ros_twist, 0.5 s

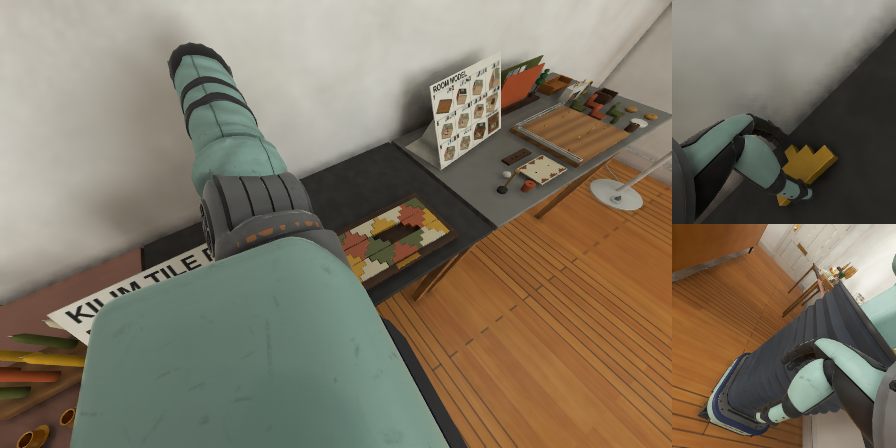R 253 -232 65, 0 0 -100, -98 22 0, 65, tips 13 1 105, 18 78 105, 3 78 105. L -78 666 28, 0 0 -100, 12 -99 0, 66, tips 13 0 105, 18 -78 106, 4 -78 105. Base. Head 66 54. Camera 49 68 634, 19 54 -82, 91 -41 -5

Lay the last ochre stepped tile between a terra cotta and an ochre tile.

right_twist: {linear: {x: 0.000, y: 0.000, z: 0.000}, angular: {x: 0.00, y: 0.00, z: 0.00}}
right_gripper: {position: 0.064}
right_thumb: {thumb_x: 0.000, thumb_y: 0.000, thumb_z: 0.000}
right_index: {index_x: 0.000, index_y: 0.000, index_z: 0.000}
right_middle: {middle_x: 0.000, middle_y: 0.000, middle_z: 0.000}
left_twist: {linear: {x: 0.000, y: 0.000, z: -0.025}, angular: {x: 0.00, y: 0.00, z: 0.00}}
left_gripper: {position: 0.035}
left_thumb: {thumb_x: 0.000, thumb_y: -0.028, thumb_z: 0.000}
left_index: {index_x: 0.000, index_y: 0.028, index_z: 0.000}
left_middle: {middle_x: 0.000, middle_y: 0.033, middle_z: 0.000}
cmd_vel: {linear: {x: 0.000, y: 0.000}, angular: {z: 0.000}}
head: {pan: 0.00, tilt: 0.00}
